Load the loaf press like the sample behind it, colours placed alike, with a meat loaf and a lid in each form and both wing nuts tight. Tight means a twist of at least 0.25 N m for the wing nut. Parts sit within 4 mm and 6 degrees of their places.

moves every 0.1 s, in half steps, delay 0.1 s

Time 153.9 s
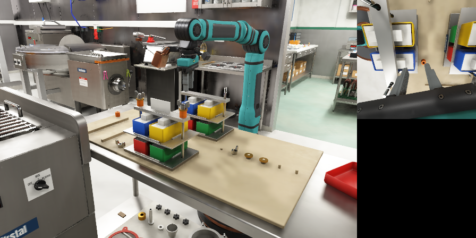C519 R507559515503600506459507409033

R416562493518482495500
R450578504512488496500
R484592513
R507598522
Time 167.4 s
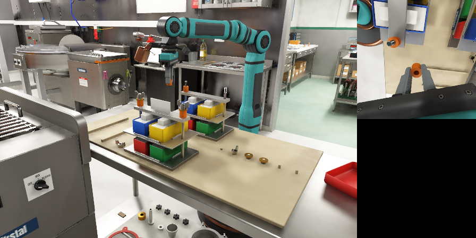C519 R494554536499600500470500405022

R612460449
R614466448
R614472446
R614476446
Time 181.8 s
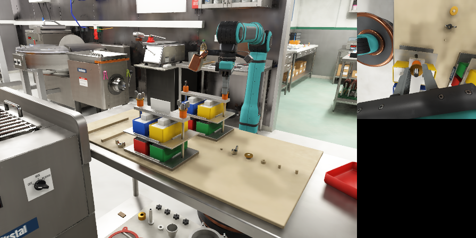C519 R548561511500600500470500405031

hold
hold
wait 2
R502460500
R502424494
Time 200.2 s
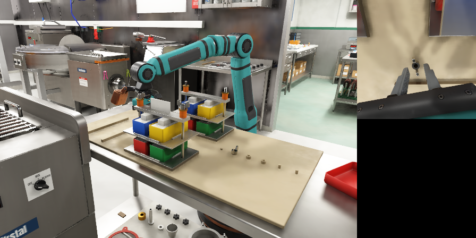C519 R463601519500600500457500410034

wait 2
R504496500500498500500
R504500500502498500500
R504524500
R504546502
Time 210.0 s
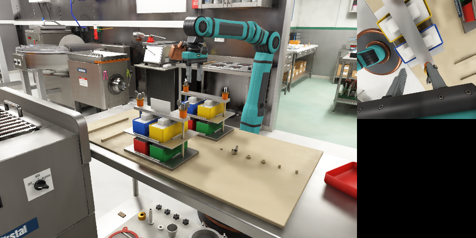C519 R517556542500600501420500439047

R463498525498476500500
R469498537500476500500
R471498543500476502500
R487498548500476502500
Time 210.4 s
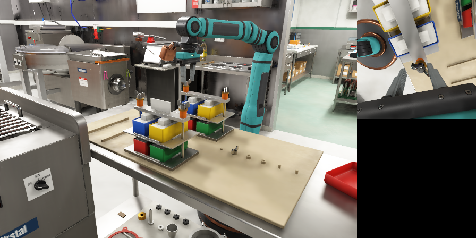C519 R509556545501600500433501426048

R506498548500476502500
R525498537500476500500
R535498521500476500500
R538498505500476500500
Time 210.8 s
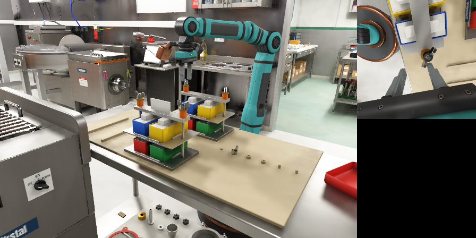C519 R510556553500600499446500416048

R536498491502476502500
R531498479500476500500
R525498471500474500500
R507498464500474500500
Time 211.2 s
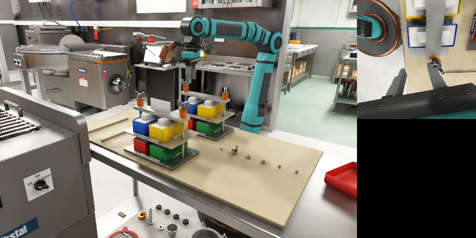C519 R515556551500600500459500409048

R489498462500476500500
R471500473498476500500
R458500487498476500500
R452500500498476500500
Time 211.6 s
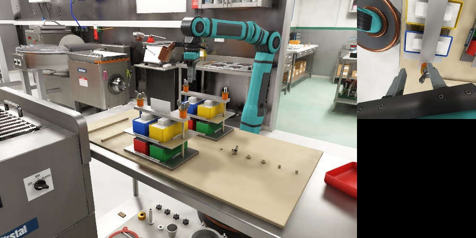C519 R513556545500600500474500403048

R452498508500476500500
R457498521500476500500
R469496533500476500500
R489496542500476502500
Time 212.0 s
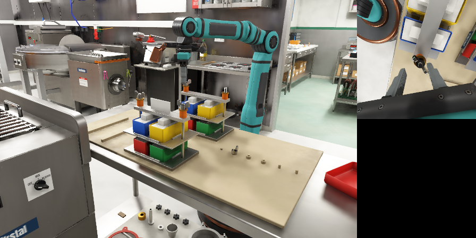C519 R504557547501600500490500400048

R505498542500476502500
R521498535500476502500
R531498523500476500500
R538498509500476500500
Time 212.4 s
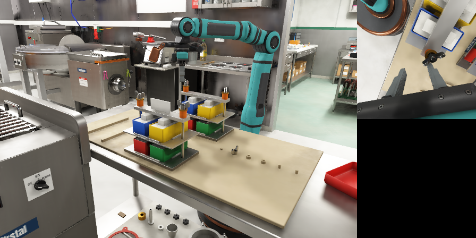C519 R505556553500600500506500400048

R538498501500476500500
R534498485500474500500
R525500471500474500500
R507502460500474498500
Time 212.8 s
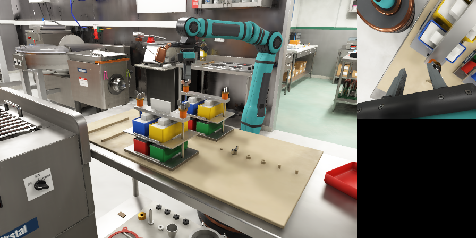C519 R511557552499600500522500402048

R491500458500476498500
R473498463500476500500
R463498473498478500500
R472498487498484500500
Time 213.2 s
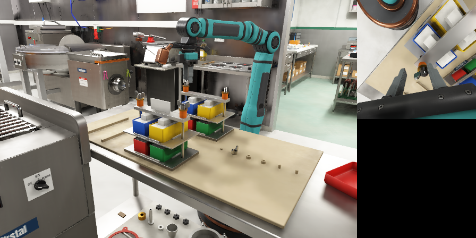C519 R509557545500600501537501407048

hold
hold
hold
R502474502
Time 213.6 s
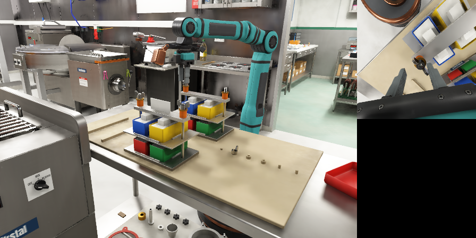C519 R506557544500600500542500409048

R502450498500498500500
R515436480500486500500
R531442457500472500500
R544458437500462500500
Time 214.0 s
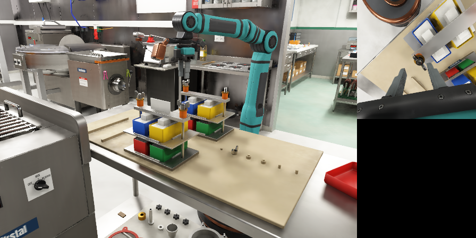C519 R507549542500600500546500411048

R546474431500460500513
R546490429500458500500
R546502429498458500500
R548520429498458500500
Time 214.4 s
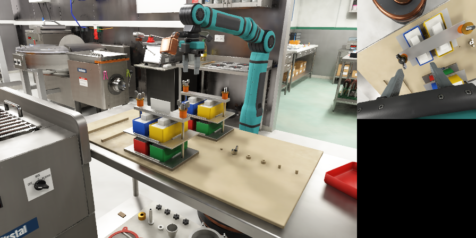C519 R515544529500600501568501427061

R548536431498458500500
R546544431500458498500
R546544431500458498500
R544544427498458498500
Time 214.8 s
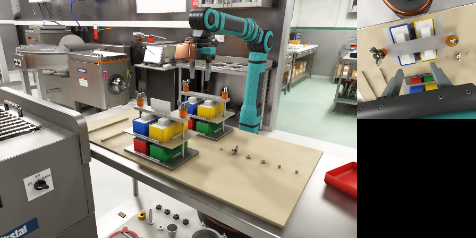C519 R524551516500600501585501448061

R546544427498456500500
R544544427498456500500
R544546429498458500500
R542546427498458498500
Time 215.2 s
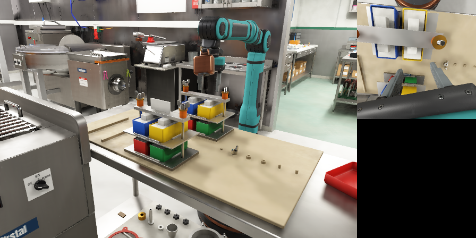C519 R532559502499600500596501474061

R544546427498458498500
R544546427498458500500
R544550429498458500500
R546554431500458500500
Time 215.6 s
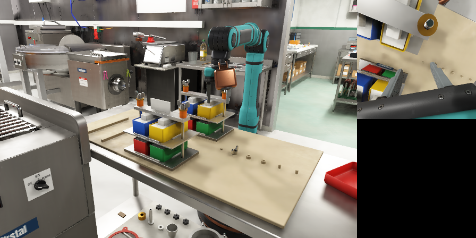C519 R540568488500600500600500501061

R548562431500458500500
R544576435500462500500
R538590445498466498500
R532604451498468498500
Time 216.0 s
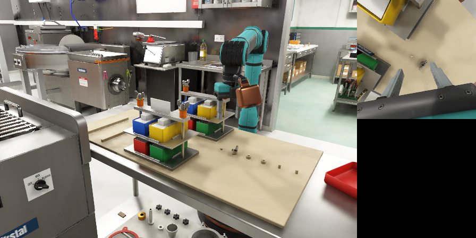C519 R548581476499600500596501527061

R529602457498472498500
R521570471498482500500
R510530488
R502504500
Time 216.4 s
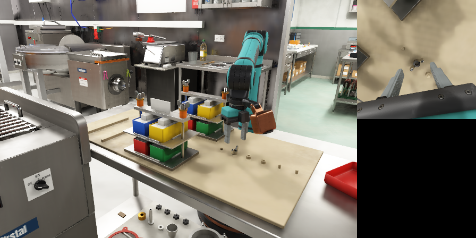C519 R553597468500600500591500541061

hold
hold
hold
hold
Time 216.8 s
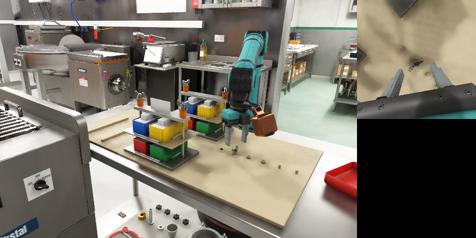C519 R553598468500600499591500541061

R500496502
R498496502
hold
R500498502
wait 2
R500490502500486500500
R500482502500472500500
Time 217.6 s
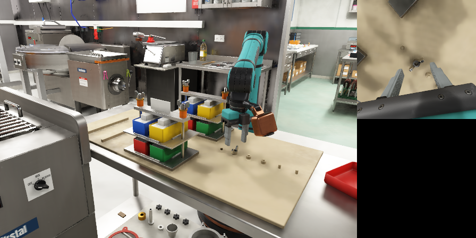C519 R552597468500600499591500542061

R500484502500464500500
R502490502500464500500
R502500502500464500500
R500506500500464500500
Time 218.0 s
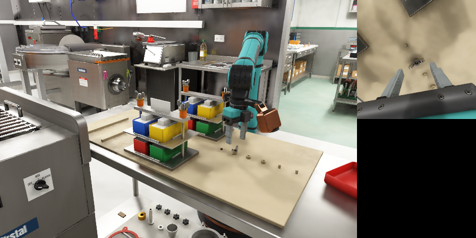C519 R553595468500600500579500561061

R500514502500464500500
R500520502502466500500
R500524502500478500500
R500530502500490500500
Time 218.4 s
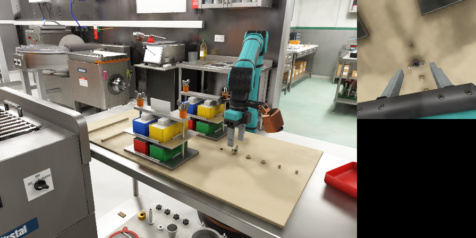C519 R552598469500600500564500577061

R500542502
R500550504
R500538504
R500516502
